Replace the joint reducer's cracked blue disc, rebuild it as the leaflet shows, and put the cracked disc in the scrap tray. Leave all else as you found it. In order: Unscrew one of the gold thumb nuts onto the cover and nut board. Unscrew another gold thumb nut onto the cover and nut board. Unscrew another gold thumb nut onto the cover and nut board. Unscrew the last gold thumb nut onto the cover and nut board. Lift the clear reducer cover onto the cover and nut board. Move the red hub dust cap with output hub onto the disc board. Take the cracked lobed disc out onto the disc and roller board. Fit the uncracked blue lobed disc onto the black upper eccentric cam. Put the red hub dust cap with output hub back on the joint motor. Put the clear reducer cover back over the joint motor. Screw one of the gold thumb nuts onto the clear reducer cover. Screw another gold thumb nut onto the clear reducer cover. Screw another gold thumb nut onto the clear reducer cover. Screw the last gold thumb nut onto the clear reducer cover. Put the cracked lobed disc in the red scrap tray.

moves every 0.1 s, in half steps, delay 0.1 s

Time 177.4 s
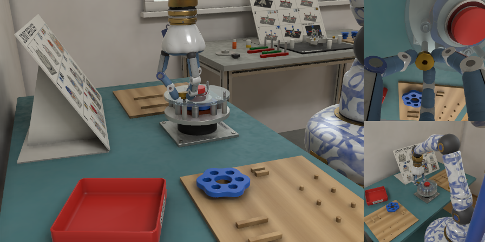C521 R500562454500600499600499490019t500481647i517509647m492513644e573465460

Rt500501500i500501500m501501500
R499498506501504502500t500499500i501501500m500501500
R498498504501506502500t500499500i502500500m500501500
R499500503500530500500t500498500i502500500m499501500
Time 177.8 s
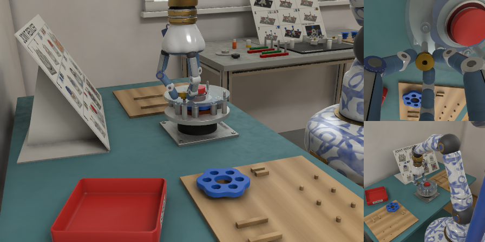C521 R500562454500600499599500490023t500480647i518511648m490514645e574464460

R500502500500572500500t500498500i503501500
R500502500500604500500t500496499i504502499m493500500
R500502500499616498500m491500501e498502478
R500504500499618498500i501501499m489498501
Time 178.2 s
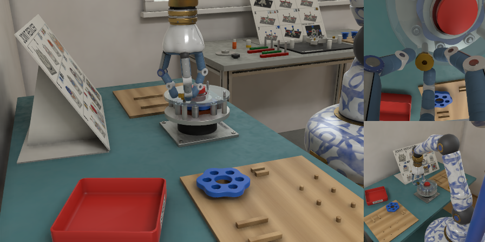C521 R500562455499600500584500446028t500477647i521512647m488515645e574464459

R500504500500620500500m494498501
R501502502500618500500
R500502500500614500500
R500502500500586500500
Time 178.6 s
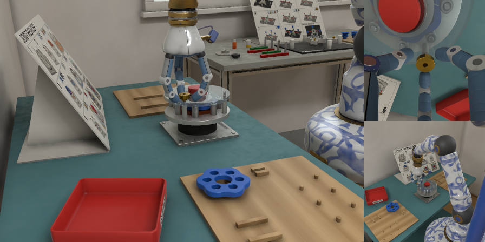C521 R500563455500600500511500401034t500475646i522513646m478513646e574465454

R500502500500542500500
R500500500
hold
hold
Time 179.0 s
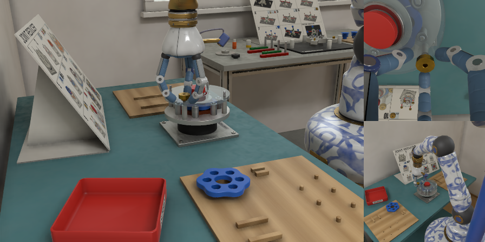C521 R500563455500600500472500404034t500475646i522513646m478513646e574465453

Rt500504500i496498500m503498500
hold
Rt500504500i496498500m503498500
Rt500504500i496498500m503498500
Rt500504500i496497500m503498500
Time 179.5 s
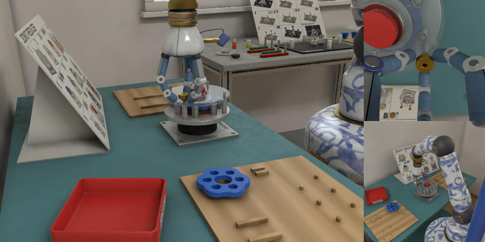C521 R500563455500600500473500404027t500479646i518511647m481511646e574465453

Rt500504500i500499500m503498500
Rt500499500i501500499m504498500
Rt500505498i493496497m505497498
Rt500509496i486492494m510494495
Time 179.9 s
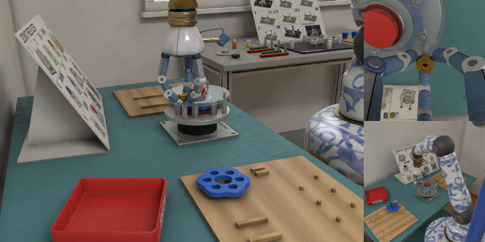C521 R500563455500600500473500404024t500481647i518510647m483510647e574465453

Rt500511495i485492493m510493494
R500498500
R500494500t500509496
R500492500m510494494
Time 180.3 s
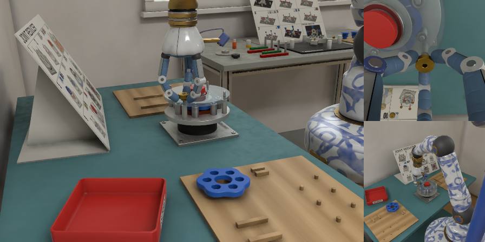C521 R500563455500600500473500404021t500482646i516509646m484509646e574465453

R500490500
hold
R500496500
hold
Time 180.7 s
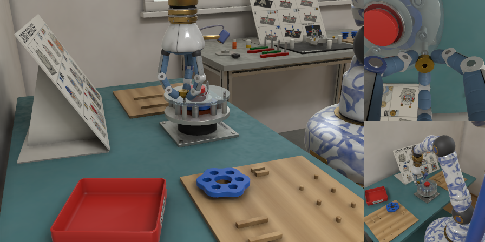C521 R500562455500600500473500404021t500482646i516509646m484510645e574465453

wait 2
R500482504
R501466513500502500500
R501462547500508500500
R498472584500516500500
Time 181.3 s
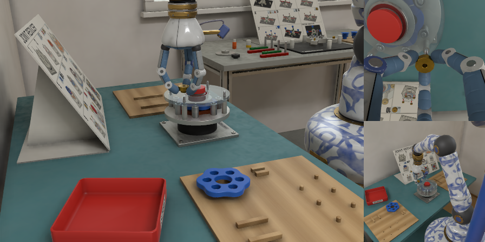C521 R500558456500600500472500404021t500482646i516509646m484510645e576464454

R496486608499524498500
R498494619499530498500e482506520
R498500623500532500500e478510521
R498502623501532502500i488493494
